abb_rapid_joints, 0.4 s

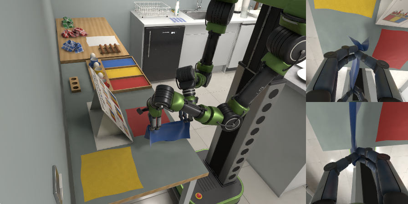R joints -38 2 122 31 -96 139, 365 68 974, 0 0 -100, 0 -100 0, 0, tips 0 -5 141, 12 7 144, -12 7 144. L joints -10 17 102 41 -106 116, 540 67 977, 0 0 -100, -1 -100 0, 0, tips 0 3 141, 12 -6 144, -12 -9 144. Torso joints 671. Base. Camera 868 753 1685, -34 -73 -60, -93 36 8
T_ROB_R: MoveAbsJ [-37.5,2.0,121.6,30.8,-95.6,138.6], vmax, fine, tool0;
T_ROB_R: g_MoveTo 0.0;
T_ROB_R: Set_thumb [0.0,-5.0,141.4];
T_ROB_R: Set_index [11.5,6.9,144.4];
T_ROB_R: Set_middle [-11.5,7.4,144.4];
T_ROB_L: MoveAbsJ [-10.3,17.5,101.8,41.1,-106.3,116.3], vmax, fine, tool0;
T_ROB_L: g_MoveTo 0.0;
T_ROB_L: Set_thumb [0.0,2.8,141.1];
T_ROB_L: Set_index [11.5,-6.5,143.9];
T_ROB_L: Set_middle [-11.5,-8.7,144.0];
Set_torso [671.2];
Set_base [0.0,0.0,0.0];

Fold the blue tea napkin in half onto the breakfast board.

T_ROB_R: MoveAbsJ [-37.3,1.8,121.8,31.0,-95.6,138.4], vmax, fine, tool0;
T_ROB_R: Set_thumb [0.0,10.0,133.2];
T_ROB_R: Set_index [11.5,-7.3,137.5];
T_ROB_R: Set_middle [-11.5,-6.1,138.2];
T_ROB_L: MoveAbsJ [-10.6,17.5,101.8,41.0,-106.2,116.5], vmax, fine, tool0;
T_ROB_L: Set_thumb [0.0,-12.0,132.3];
T_ROB_L: Set_index [11.5,5.5,138.3];
T_ROB_L: Set_middle [-11.5,4.2,138.3];
Set_base [0.0,-17.5,0.0];
